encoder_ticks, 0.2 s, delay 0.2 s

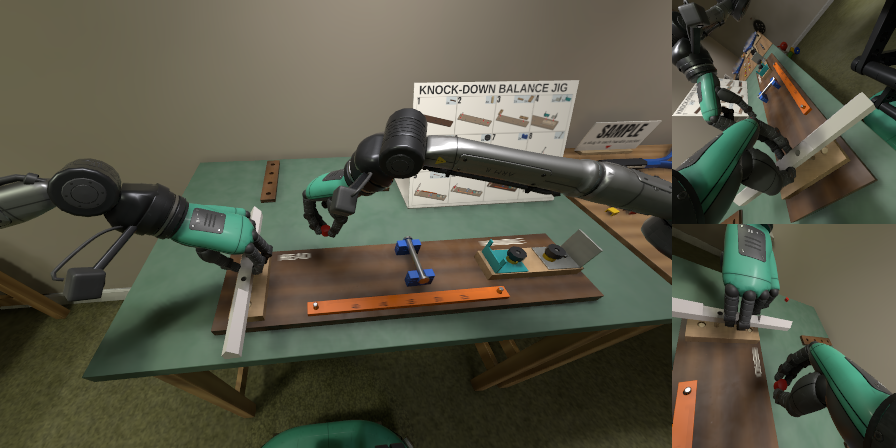R joints 90 46 -82 119 -107 60 -157, 454 -20 107, 0 0 -100, 62 79 0, 9, tips 15 34 124, 23 58 125, 6 59 125, -11 42 56, -22 42 51. L joints 98 72 -95 128 104 -50 -43, 395 122 88, 18 -3 -98, -1 100 -3, 17, tips 15 -31 124, 24 -63 125, 6 -63 125, -10 -43 56, -22 -42 51. Torso joints 234. Base. Head -5 38. Camera 145 -8 436, 69 -7 -72, -9 -100 1
3077,2576,1114,3401,827,2732,264,9,15,34,124,23,58,125,6,59,125,-11,42,56,-22,42,51,3168,2866,968,3508,3235,1485,1563,17,15,-31,124,24,-63,125,6,-63,125,-10,-43,56,-22,-42,51,234,0,0,2048,1990,2480

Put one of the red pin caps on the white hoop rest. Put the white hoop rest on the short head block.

3077,2576,1114,3401,827,2732,264,0,15,44,121,23,52,123,6,55,123,-10,42,56,-21,41,51,3164,2866,968,3507,3237,1486,1555,2,16,-44,120,23,-55,123,6,-56,122,-10,-43,56,-21,-42,51,234,0,0,2048,1991,2480
